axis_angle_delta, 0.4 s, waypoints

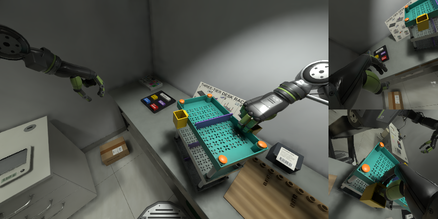R 362 -309 357, 10 7 -99, -31 95 4, 5, tips 16 35 124, 24 55 126, 6 56 125, -10 43 56, -22 42 51. L 452 270 437, 0 0 -100, -77 64 0, 26, tips 15 -26 124, 24 -67 125, 6 -67 125, -10 -41 66, -21 -39 59. Base. Head 0 43. Camera 105 0 687, 73 0 -68, 0 -100 0

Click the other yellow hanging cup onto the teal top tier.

right position: 0.0 0.1 -1.1; gripper: 0.0; thumb: 0.3 1.6 -0.6; index: -0.2 -1.0 -0.4; middle: 0.0 -0.7 -0.3; ring: 0.0 0.0 0.0; little: 0.1 0.0 0.0
left position: 0.0 0.0 0.0; rotation: 0.67 0.74 -0.04 0.1; gripper: 2.7; thumb: 0.0 0.0 0.0; index: 0.0 0.0 0.0; middle: 0.0 0.0 0.0; ring: 0.0 0.0 -0.1; little: 0.1 0.0 -0.1
base: 0.0 0.0 0.0
head: 0.1 0.0
